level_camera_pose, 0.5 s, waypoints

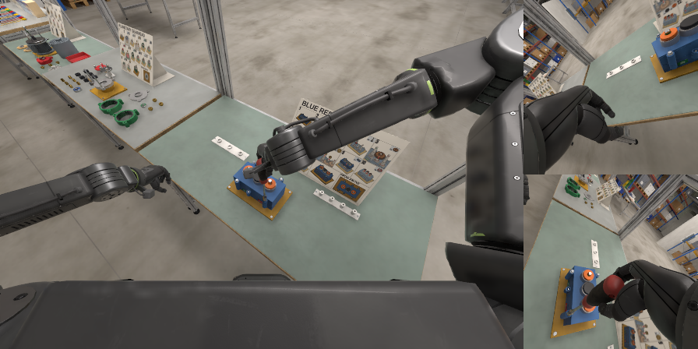R 12 405 293, 1 100 0, -29 0 96, 26, tips 12 21 104, 20 61 105, 5 57 105, -8 35 48, -18 35 43. L -321 509 297, 0 100 0, -17 0 -99, 10, tips 13 -24 105, 13 -56 106, 5 -37 62, -9 -34 55, -18 -33 50. Base. Head 0 56. Camera 1551, 0 83 56, 100 0 0
R503601323501600500471500596026t500500500i500500500m500500500r500500500l500500500 L420627324500600500483500401010t500500500i500500500m500500500r500500500l500500500 B500500500 E500500

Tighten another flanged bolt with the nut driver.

R503601323501600500406501534037t501493500i500504500m500506500r500498504l500499506 Lm500501499 E499500
